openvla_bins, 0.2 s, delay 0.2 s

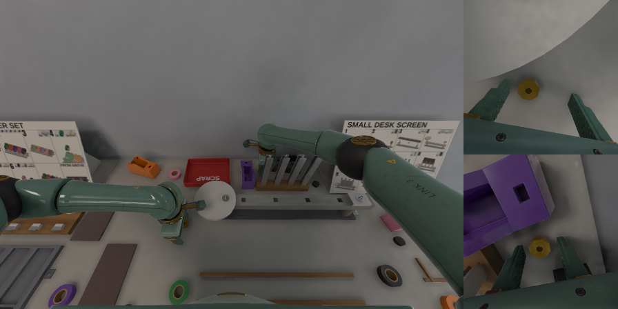R 140 68 720, 0 69 73, 14 -72 68, 46. L -173 257 543, 0 69 73, 1 73 -69, 82. Base. Head 0 47. Camera 594, 0 -68 -73

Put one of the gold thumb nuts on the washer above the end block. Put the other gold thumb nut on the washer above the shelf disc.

128 129 129 128 128 128 106 128 129 128 128 128 128 191 128 128 128 128 128
